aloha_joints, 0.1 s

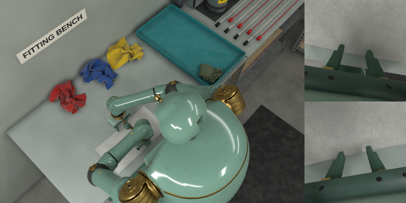R joints 55 3 -75 58 83 -96 -97, 479 8 800, -8 -1 -100, 2 100 -1, 48. L joints 50 10 -93 94 72 -103 121, 330 8 800, 7 0 -100, -1 -100 0, 48. Torso joints 396. Base. Camera -127 427 2330, 34 -36 -87, -73 -69 1
[0.876, 0.167, -1.629, 1.648, 1.263, -1.800, 2.107, 0.44, 0.965, 0.054, -1.317, 1.015, 1.449, -1.667, -1.689, 0.44, 0.396, 0.000, 0.000, 0.000]

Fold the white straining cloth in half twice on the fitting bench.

[0.860, 0.159, -1.632, 1.617, 1.237, -1.773, 2.083, 0.44, 0.953, 0.051, -1.318, 0.998, 1.432, -1.636, -1.717, 0.44, 0.396, 0.000, 0.000, 0.000]
